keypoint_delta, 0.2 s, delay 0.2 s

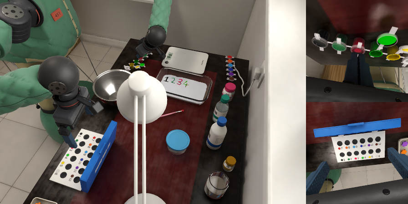R -216 570 387, 0 100 0, -21 0 -98, 110. L -76 765 962, -41 82 40, -69 0 -73, 1. Camera 804, -1 76 64, 100 1 0

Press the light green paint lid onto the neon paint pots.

R500500499499500501500500501 L510463460497501497504501504
